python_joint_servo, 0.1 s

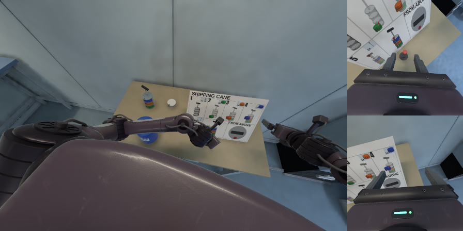R joints -25 71 9 125 -30 -37 88, 513 -339 265, 77 0 -64, 0 -100 0, 110. L joints 27 22 -64 114 -45 -69 82, 394 -79 174, 47 -33 -82, -58 -82 0, 50. Torso joints 806. Base. Camera 117 23 751, 47 19 -86, 37 -93 0
right.servo_j([-0.432, 1.231, 0.161, 2.185, -0.515, -0.638, 1.531])
right.gripper.move(0.110)
left.servo_j([0.480, 0.385, -1.114, 1.990, -0.790, -1.205, 1.439])
left.gripper.move(0.050)
torso.move(0.806)
base.move(0.000, 0.000, 0.000)

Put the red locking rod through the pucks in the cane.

right.servo_j([-0.431, 1.232, 0.160, 2.184, -0.515, -0.638, 1.531])
left.servo_j([0.502, 0.389, -1.143, 1.968, -0.753, -1.186, 1.428])
